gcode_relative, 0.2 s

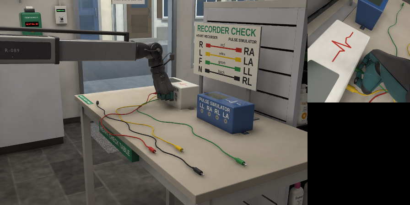R 887 63 873, 25 46 -85, 1 -88 -47, 0, tips 15 38 104, 19 56 103, 7 32 70, -8 29 64, -17 30 57. Base. Camera 174 -1234 1270, 43 86 -27, 89 -45 0

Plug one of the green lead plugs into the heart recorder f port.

G91 G1 X-1.8 Y0.6 Z0.0
M100 (thumb) -2.3 -8.9 8.5
M100 (index) -1.8 8.3 7.8
